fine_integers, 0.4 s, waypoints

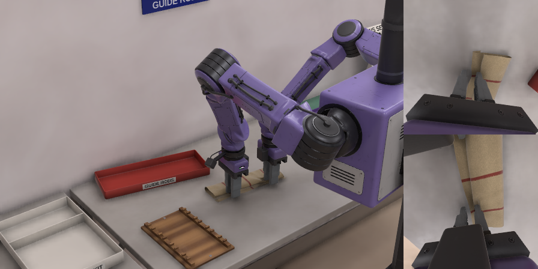R 429 -51 820, 0 0 -100, 96 -27 0, 20. L 463 87 821, 1 -1 -100, 96 -27 1, 20. Base. Camera -581 1209 1815, 64 -61 -46, -70 -72 -2
42916,-5121,81986,-25017,-18935,-3,1981,46289,8692,82115,24973,18927,31,2038,0,0,0

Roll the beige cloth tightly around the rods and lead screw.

43833,-5270,82075,-25023,-18940,-13,2001,47279,8478,82063,24972,18921,36,2059,13,0,-2
